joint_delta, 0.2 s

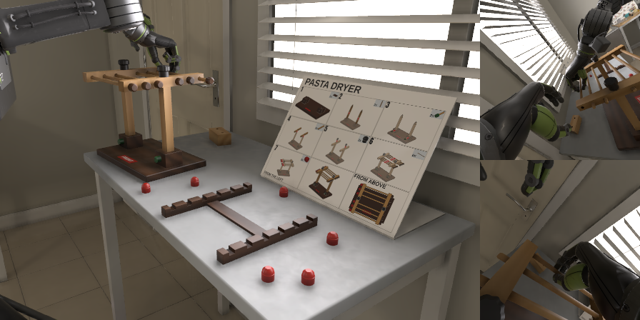R joints 102 -7 -93 81 51 -74 76, 520 190 259, 26 3 -96, 91 34 26, 6, tips 14 38 125, 21 59 125, 4 59 125, -10 40 66, -22 39 60. L joints 98 82 -80 91 136 -64 -50, 472 355 337, 24 -35 -91, -52 75 -42, 46, tips 15 -16 124, 23 -77 125, 6 -77 125, -10 -40 66, -21 -39 59. Torso joints 471. Base. Camera 257 -1054 401, 35 88 -33, 93 -37 0

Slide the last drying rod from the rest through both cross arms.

R499492501494499499501494t501509497i500496499m500496499l501500500 L500500500500500500501501t500499500i500500500m500501500r500500500l501500499 B500500500
